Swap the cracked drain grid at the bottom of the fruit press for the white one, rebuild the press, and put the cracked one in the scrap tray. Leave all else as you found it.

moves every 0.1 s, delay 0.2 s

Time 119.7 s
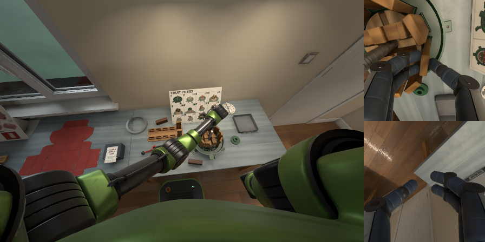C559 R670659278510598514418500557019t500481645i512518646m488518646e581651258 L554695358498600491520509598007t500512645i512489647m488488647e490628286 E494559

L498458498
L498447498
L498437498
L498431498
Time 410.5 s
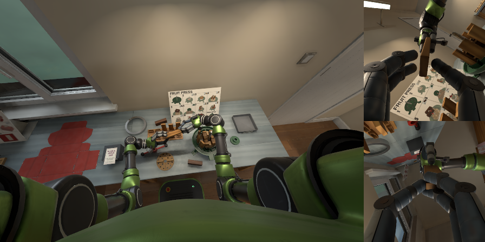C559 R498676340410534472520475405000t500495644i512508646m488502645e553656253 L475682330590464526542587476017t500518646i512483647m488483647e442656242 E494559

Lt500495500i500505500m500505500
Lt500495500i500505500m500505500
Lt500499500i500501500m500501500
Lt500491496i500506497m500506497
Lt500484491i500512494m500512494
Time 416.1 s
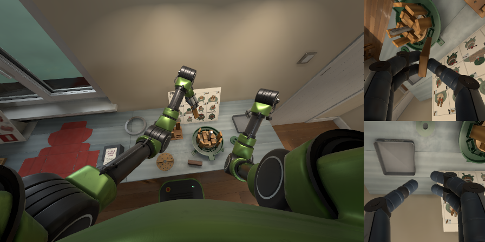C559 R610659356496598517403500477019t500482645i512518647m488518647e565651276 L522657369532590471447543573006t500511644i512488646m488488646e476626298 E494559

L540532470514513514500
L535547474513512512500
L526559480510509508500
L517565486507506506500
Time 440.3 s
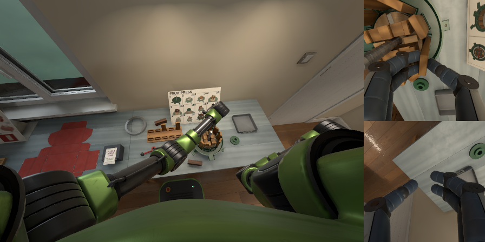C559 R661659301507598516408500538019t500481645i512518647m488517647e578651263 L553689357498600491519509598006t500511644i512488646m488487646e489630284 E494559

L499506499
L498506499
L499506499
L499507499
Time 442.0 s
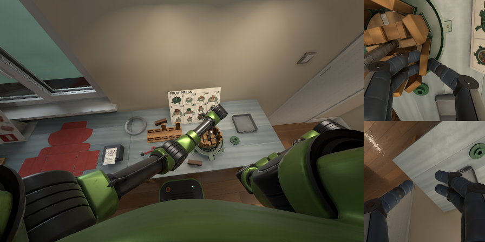C559 R661659301507598516408500538047t500467645i512531647m488531647e578651263 L553695357498600491520510598009t500512645i512486646m488486646e489629285 E494559

L499494499t500510500i500492500m500492500
L499484499t500518500i500484500m500484500
L499472499t500520501i500483501m500483501
L499458499
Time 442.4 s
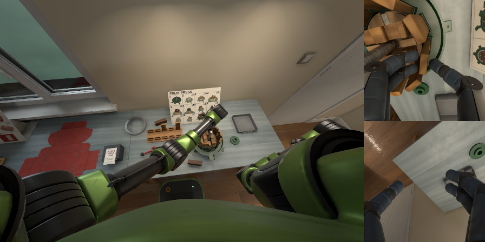C559 R661659301507598516408500538065t500458646i512540647m488540647e578651263 L553694357498600491519510598026t500521645i512479646m488478646e489630285 E494559

L496449499i500493500
L484450502501498500500
L469458506501496500500
L451475511501493500500
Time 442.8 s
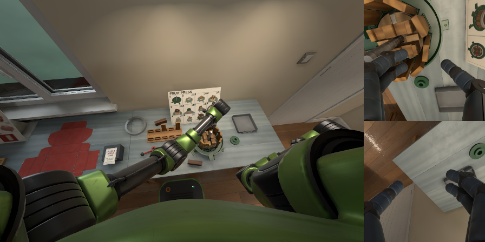C559 R661659301507598516408500538065t500458645i512541647m488540647e578651263 L552680358498600491519509598052t500535646i512466647m488466647e488630284 E494559

L439490514501491500500
L431505515502489500500
L429513514502489500500
L429518514502489500500
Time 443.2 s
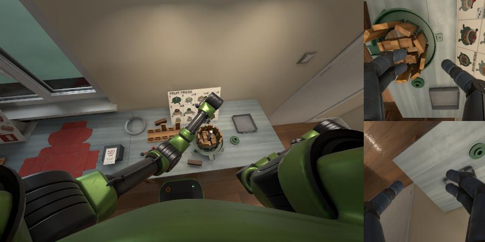C559 R661659301507598516408500538065t500458645i512541647m488540647e578651263 L536675362500600493511508599052t500535646i512466646m488466647e480636283 E494559

L429519514502489500500
L429519514502489501500
L428519514502489501500
L428519514502489501500
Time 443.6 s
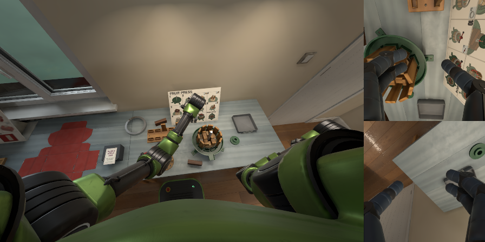C559 R661659301507598516408500538065t500458645i512541647m488540647e578651263 L514681367501600495499505600052t500535646i512466646m488466647e469642281 E494559

L427519514503489500500
L428519514503489500500
L428518514503489501500
L429518513502489501500
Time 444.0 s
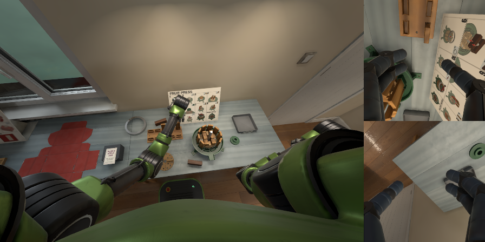C559 R662659301507598516408500538065t500458645i512541647m488540647e578651263 L492687372501600497487503599052t500535646i512466646m488466647e460646278 E494559

L430518513502489501500
L429520513502489501500
L428521514503489501500
L431527514503489501500
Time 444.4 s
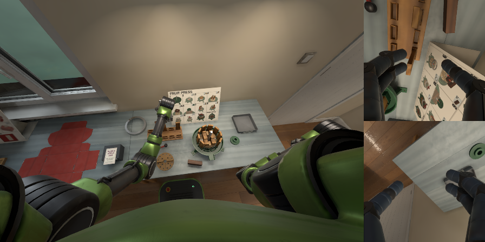C559 R662659301507598516408500538065t500458645i512541647m488540647e578651263 L471693377501600499475501597052t500535646i512466646m488466647e453647277 E494559

L437535513502490501500
L452548510502492501500
L467557507
L482556504
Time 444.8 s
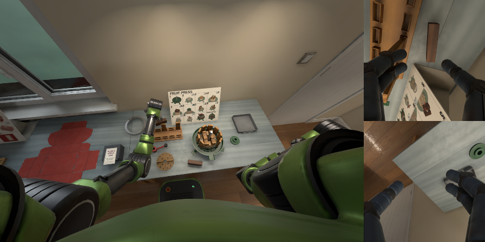C559 R662659301507598516408500538065t500458645i512541647m488540647e579651263 L451703382500600501465499594052t500535646i512466646m488466647e447647278 E494559

L492548501
L498532500
hold
L500506499
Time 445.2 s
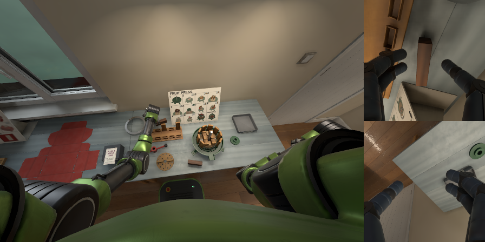C559 R662659301507598516408500538065t500458645i512541647m488540647e578651263 L447719383499600501463498593052t500535646i512466646m488466647e446646281 E494559

hold
hold
L499500499500499500500
hold
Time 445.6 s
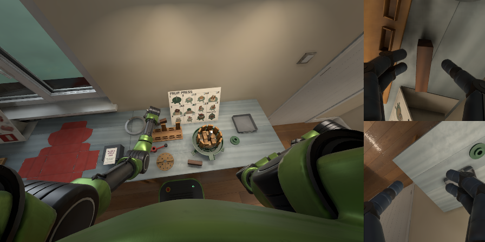C559 R662659301507598516408500538065t500458645i512541647m488540647e578651263 L447721383499600502463498593052t500535646i512466646m488466647e446646281 E494559

hold
hold
L499505499t500495500i500504500m500504500
L499510498i500505500m500505500
L499513499t500495500m500505500
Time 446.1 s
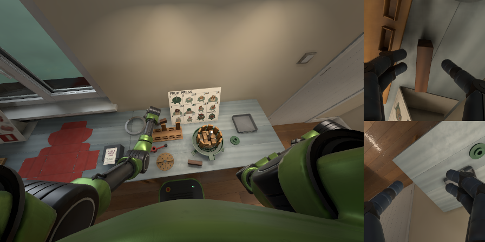C559 R662659301507598516408500538065t500458645i512541647m488540647e578651263 L447721383499600502462498593052t500535646i512466646m488466647e446645281 E494559

L499512499t500494500i500505500m500505500
Lt500494500i500505500m500505500
L499504499t500494500i500505500m500505500
Lt500494500i500505500m500505500
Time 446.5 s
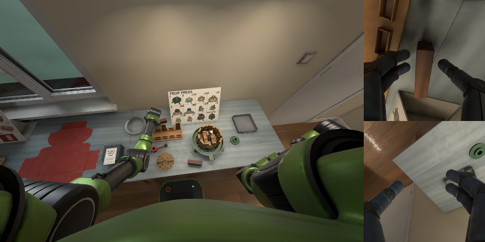C559 R662659301507598516408500538065t500458645i512541647m488540647e578651263 L446725383499600502462498593038t500528646i512472647m488472647e447645283 E494559

Lt500494500i500505500m500505500
Lt500494500i500505500m500505500
L499499499t500494500i500505500m500505500
Lt500494500i500505500m500505500
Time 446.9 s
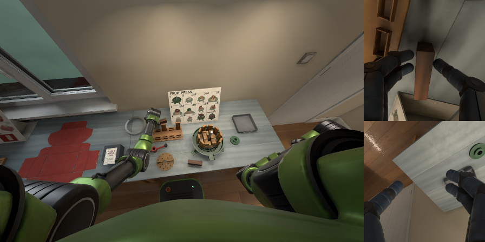C559 R662659301507598516408500538065t500458645i512541647m488540647e578651263 L446725383499600502462498593026t500521646i512478647m488478647e447645283 E494559

Lt500498500i500501500m500501500
Lt500490496i500507498m500508497
Lt500481491i500515495m500516494
Lt500474487i500520492m500521492
Lt500476488i500520492m500521492
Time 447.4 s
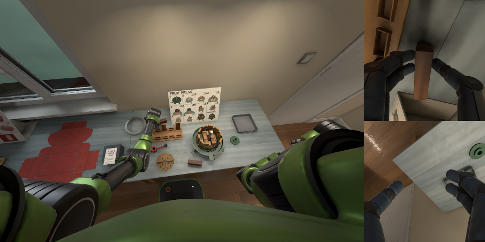C559 R662659301507598516408500538065t500458645i512541647m488540647e578651263 L446725383499600502462498593021t500517645i512479647m488480647e447645283 E494559

L499497499i500521491m500522491
L499493499i500521492
L499482499
L499468499
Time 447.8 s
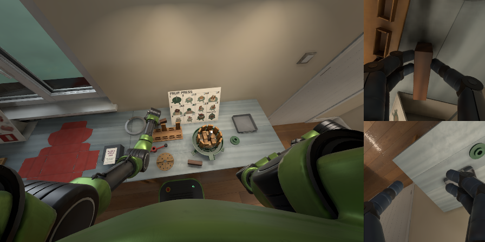C559 R662659301507598516408500538065t500458645i512541647m488540647e578651263 L446725383499600502462498593020t500516645i512479646m488480647e446645283 E494559

L499450498
L501437496
L511432492500501499500
L523435487500502500500
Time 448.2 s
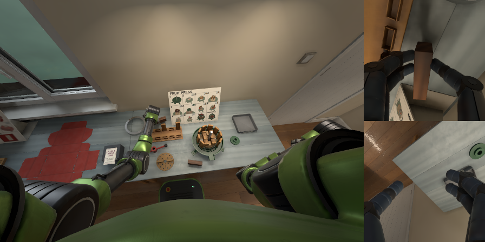C559 R662659301507598516408500538065t500458645i512541647m488540647e578651263 L446712383499600502462498592020t500516645i512479646m488480647e446646279 E494559

L539444482499504500500
L552452478499504500500
L560460474499505500500
L564466471500505500500
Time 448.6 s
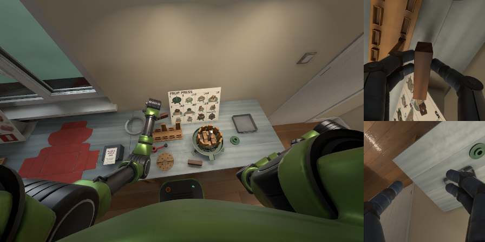C559 R662659301507598516408500538065t500458645i512541647m488540647e579651263 L456694378499600502465498594020t500516645i512480646m488480647e449648276 E494559

L566471471500506499500
L566474471500506499500
L567475472499506499500
L567475472499505500500
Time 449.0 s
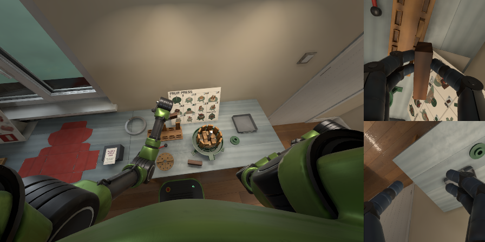C559 R662659301507598516408500538065t500458645i512541647m488540647e578651263 L476684370499600503471497596020t500516645i512480646m488480647e454649272 E494559

L568475472499505500500
L567475472500505500500
L567475472500506499500
L567476472500506499500
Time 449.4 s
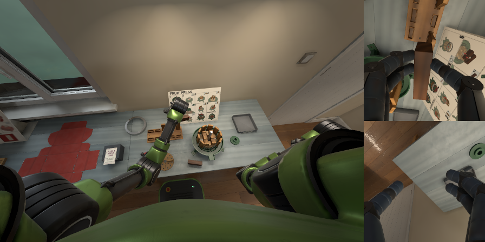C559 R662659301507598516408500538065t500458645i512541647m488540647e578651263 L497677362499600502476498597020t500516645i512479646m488480647e461648271 E494559

L567477471500506499500
L567477471500506500500
L567480471500506500500
L567486471499505500500
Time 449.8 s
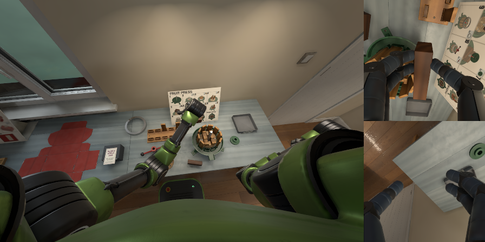C559 R661659301507598516408500538065t500458645i512541647m488540647e578651263 L518670353499600502482497598020t500516645i512480646m488480647e470645272 E494559

L557503475499504499500
L544522480500504499500
L526543487
L512556493
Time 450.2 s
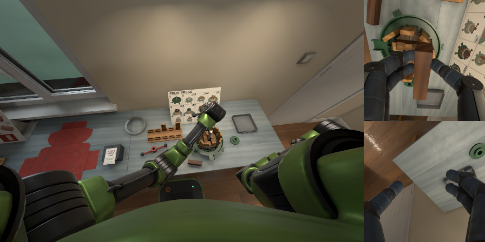C559 R661659301507598516408500538065t500458645i512541647m488540647e578651263 L537669345499600502487498599020t500516645i512480646m488480647e479642272 E494559

L503557496
L500548497
L500531498
L500516498
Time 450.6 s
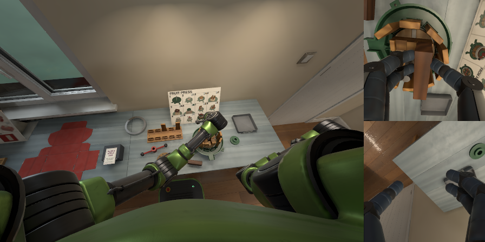C559 R661659301507598516408500538065t500458645i512541647m488540647e578651263 L540686344499600502489498599020t500516645i512480646m488480647e478644269 E494559

hold
hold
hold
Lt500478490m500523491
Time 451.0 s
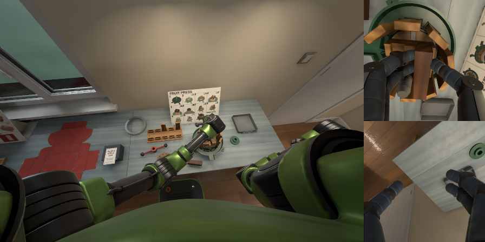C559 R661659301507598516408500538065t500458645i512541647m488540647e578651263 L541690344500600502489498599020t500516645i512480646m488480647e477644269 E494559

hold
L499501499499500499500
L498503500498500498500
L498504500
L498504500i500522491
L499505499499500499500
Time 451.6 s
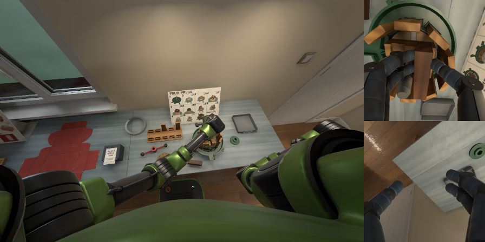C559 R661659301507598516408500538065t500458645i512541647m488540647e578651263 L541691344501600501489499599020t500516645i512480646m488480647e477644269 E494559

L499505498
L499505498
L499505498
L499505498
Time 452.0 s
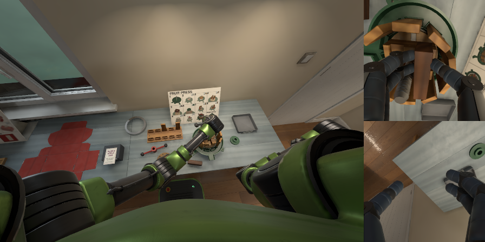C559 R661659301507598516408500538065t500458645i512541647m488540647e578651263 L540693344502600500489500599020t500516645i512480646m488480647e477644269 E494559

L499504498
hold
L500501499
hold
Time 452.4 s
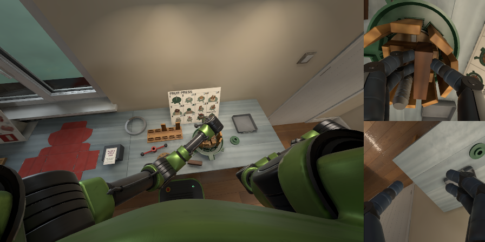C559 R661659301507598516408500538065t500458645i512541647m488540647e578651263 L540694343502600500489500599020t500516645i512480646m488480647e476644269 E494559

hold
L499499499
hold
hold
